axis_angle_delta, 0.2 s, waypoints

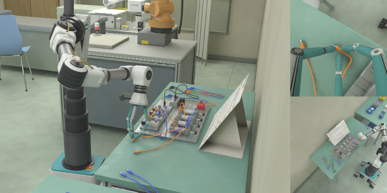R 423 -355 26, -5 -34 -94, 16 93 -34, 13, tips 0 -13 199, 11 7 198, -11 6 199. Base. Camera 731 -1800 787, -17 92 -36, 98 19 3

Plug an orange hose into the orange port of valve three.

position: 0.0 0.0 -0.9; gripper: 0.9; thumb: 0.0 0.2 -0.1; index: -0.2 -0.2 -0.1; middle: 0.3 -0.1 -0.1
base: -0.1 0.0 0.0
